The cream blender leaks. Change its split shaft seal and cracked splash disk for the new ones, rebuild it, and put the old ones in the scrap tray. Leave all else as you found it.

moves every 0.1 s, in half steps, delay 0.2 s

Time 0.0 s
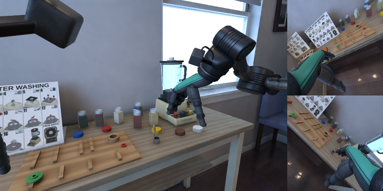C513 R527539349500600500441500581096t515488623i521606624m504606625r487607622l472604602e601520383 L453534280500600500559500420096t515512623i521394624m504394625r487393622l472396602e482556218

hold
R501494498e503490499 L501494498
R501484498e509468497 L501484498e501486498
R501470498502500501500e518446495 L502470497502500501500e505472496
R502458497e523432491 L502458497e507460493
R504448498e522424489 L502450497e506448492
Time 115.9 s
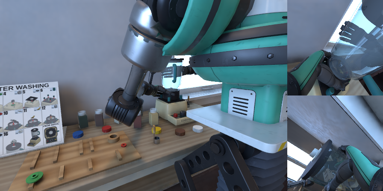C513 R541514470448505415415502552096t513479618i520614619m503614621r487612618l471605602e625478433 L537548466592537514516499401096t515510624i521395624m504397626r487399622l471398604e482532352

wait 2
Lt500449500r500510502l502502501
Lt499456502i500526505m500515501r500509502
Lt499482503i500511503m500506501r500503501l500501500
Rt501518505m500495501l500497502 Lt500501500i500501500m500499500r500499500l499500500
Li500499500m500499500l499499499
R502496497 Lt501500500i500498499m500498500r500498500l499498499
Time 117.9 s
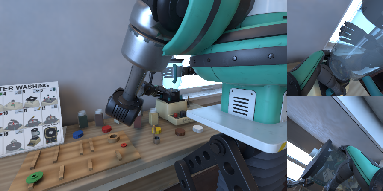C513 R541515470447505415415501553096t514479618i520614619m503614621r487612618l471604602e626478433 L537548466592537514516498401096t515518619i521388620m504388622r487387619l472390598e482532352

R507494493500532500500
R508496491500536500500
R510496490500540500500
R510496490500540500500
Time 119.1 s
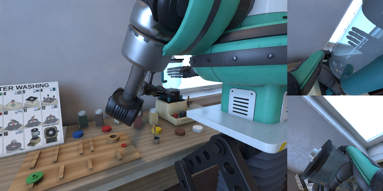C513 R543514467404505473473501596096t514479618i520614619m503614621r487612618l471604602e661483414 L537548466592537514516498401096t515518619i521388620m504388622r487387619l472390598e482532352

R501494491500530500500
R500494490500532500500
R500496490500538500500 L499498497
R499496487498540499500
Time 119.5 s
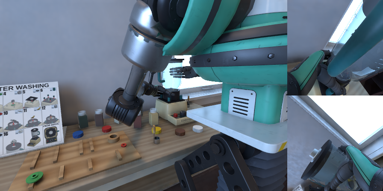C513 R543514466400504495495501600096t513478618i520613620m503614621r486612618l471604603e663486411 L537548466592537514516498401096t515518619i521388620m504388622r487387619l472390598e482532352

R499496487498540499500
R497496486499538502500
R496498488499538502500
R496496488500540500500t504516505i501489504r501494502
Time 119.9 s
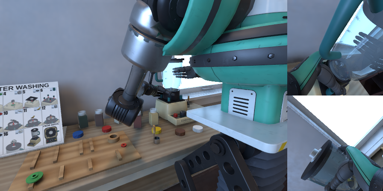C513 R543514465403505522522501597096t513478618i520613620m503614621r486612618l470604603e660489414 L537548466592537514516498401096t515518619i521388620m504388622r487387619l472390598e482532351

R494496488500540500500
R492496487499540502500
R491496489499540502500
R492496490501540503500e427528532
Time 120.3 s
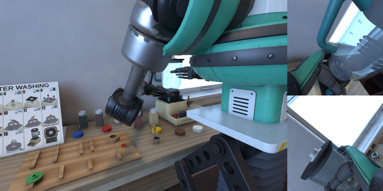C513 R543515464412505548548501588096t513478618i520613620m503613621r486611619l470603603e651495419 L537548466592537514516498401096t515518619i521388620m504388622r487387619l472390598e482532351

R491494489502538501500t505516504m500496500l501498501e420516535
R490492490502536501500e422510532
R490492493502532501500e429510522
R495492494501524503500e447506514
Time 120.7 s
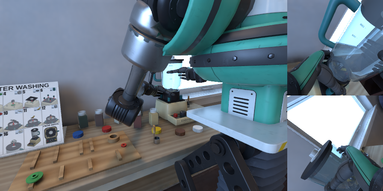C513 R542515463429506570570501571096t514479619i520614620m503614620r486612619l470603603e636500425 L537548466592537514516498401096t515518619i521388620m504388622r487387619l472390598e482532351

R496492495501514503500e467504509
R498494496501506503500e482502505
hold
Rt503515504m500494502r501493503l501497502
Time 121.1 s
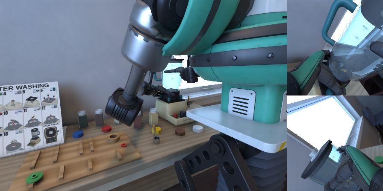C513 R541515462440506580580501560096t515480619i520614619m503614620r486612619l471604603e628501427 L537548466592536514516498401096t515518619i521388620m504388622r487387619l472390598e482532351

hold
hold
Rt503515504m500495501r501491503
Lt500499501i500501501m500502501r501504502l500506504
Lt500494504i500507504m500508503r501510503l500510506
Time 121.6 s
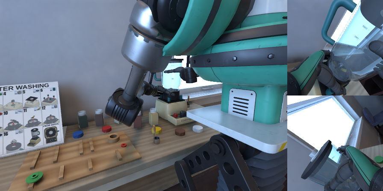C513 R541515462440505580580501560096t514480619i520614620m503614621r486612619l471603603e628501427 L537548466592537514516498401096t515518619i521388620m504388622r487387619l472390598e482532351

Lt500489505i500511505m500512503r500514502l501511506
Lt500488503i500513503m500511502r500511501
Lt500492502i500504501m500503501r500503500l500495497
Lt500473505i500509503m500506501r500502501
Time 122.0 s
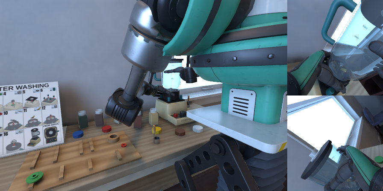C513 R541515462440505580580501560096t514480619i520614620m503614621r486611619l471603603e628501427 L537548466592537514516499401096t515514622i520396624m504398625r487400621l473400605e482532351

Lt501454503i500518504m500512501r500503501l499496498
Lt502446500i500526504m500515500r500508501
Li500528504
Li500525504m500516501r501509501
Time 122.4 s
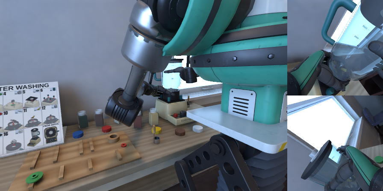C513 R541515462440505580580501560096t514480619i520614620m503614621r486612619l471603603e628501427 L537548466592537514516499401096t515510624i521397625m504398625r487399621l472395602e482532351

hold
Li499525504l500501500
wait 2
R499498497t499509503i500494502m500497501r500495502l500499500
Rt500501500i500499500m500499500r500499500l500499500
Rt501499499i500501499m500501499r500501499l500501500
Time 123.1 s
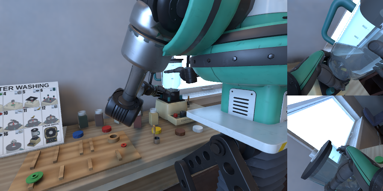C513 R541515462440505580580501560096t513479619i520614620m503614621r486612619l471603603e628501427 L537548466592537514516499401096t515509624i520396625m504397625r488399621l472396602e482532351

R501498496t501499499i500502499m500502499r500502499l500501499
Rt502498499i500503498m500503498r500502499l500502499
Rt500498499i500503498m500503498r500502498l500502499
Rt501493496i501507495m501508495r501510492l501509494
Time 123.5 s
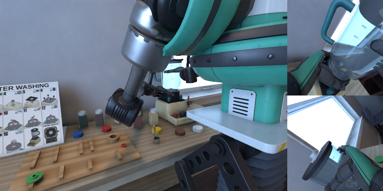C513 R541514462440505580580502560096t514477617i520616618m503616619r486614618l470605602e628501427 L537548466592536514516499401096t514509624i520396624m504397626r487399621l472396602e482532351

Rt499493496i501507495m501508495r502510492l501513489
Rt500495496m501505496r501508493 Lt503450500m501517500r501510502l500499500
Rt501498498r500503498
R500500500r500501500l499504496
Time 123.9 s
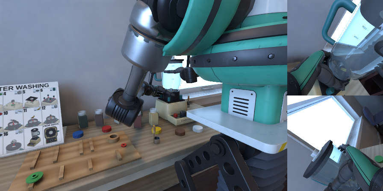C513 R541514462440505580580502560096t513470613i521623613m504624614r487624610l472616593e628501427 L537548466592537514516499401096t514509624i520396624m503397625r487399621l472395602e482532351

R496500502
R495500504499500497500
R494500505l500502498
R495500504498500499500e494492505
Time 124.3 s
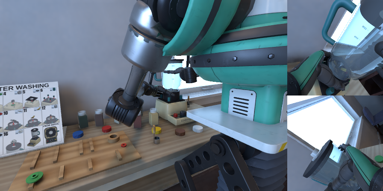C513 R541515463440505580580502560096t515469612i521624612m504624613r487625610l471619590e628501427 L537548466592537514516498401096t514509624i520396624m504397625r487399622l472395602e482532351

hold
hold
hold
hold
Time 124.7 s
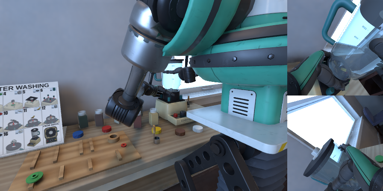C513 R540515463440506580580502560096t515469612i521624612m504624613r487625610l471621589e627500428 L537548466592537514516498401096t514509624i520396624m504397625r487399622l472395602e482532351

hold
R501500498
hold
hold
R501500498
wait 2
R501498498t500502501i500497502m500498501r500497502l501497503
Rt500507505i500491507m500493506r500491506l501493507
Rt500512507i500487508m500489508r500487509l501489510
Ri500491506m500489508r500488508l500489509
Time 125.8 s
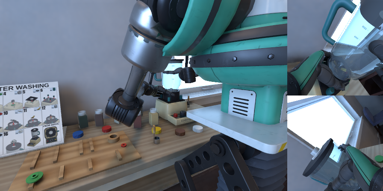C513 R540515463440506580580502560096t515472614i521621615m504622615r487622612l472617592e627500428 L537548466592537514516498401096t514509624i520396624m504397625r487399622l472395602e482532351

Rt501502501i500502498m500491505r500488506l500490507
Rt501501500i499494502m500499499r500498501l500499501
R498500499500500500500t501510503i499489504m500498498r500497501
Rt501519506i500486505m500496499
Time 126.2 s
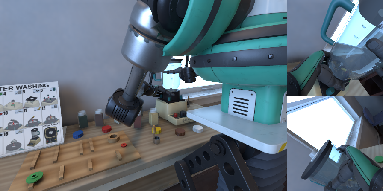C513 R540515463441506580580501560096t515476617i521616618m504614622r488612619l472606601e627500428 L537548466592536515516498401096t515509624i519396624m504397625r487399622l472395602e482532351

Rt500517506r500496501
Rt499520505i500483506m500491503l500497502
Rt499520505 Lt502451500i501526504r501509501l500501501
Rt499521506i499482507m500490504l500496502
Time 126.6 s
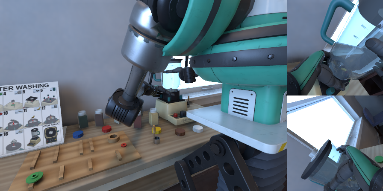C513 R540515463440506580580501560096t515480618i521614619m504614620r488613619l472606601e627500428 L537548466592536514516498401096t515509624i519396624m504397625r487399622l472395602e482532351

hold
Rm500491502l501500500 Ll500502501
R498500499500498500500r500498501l500502499
R498500499500494500500 Li502526504m500517500l500503502
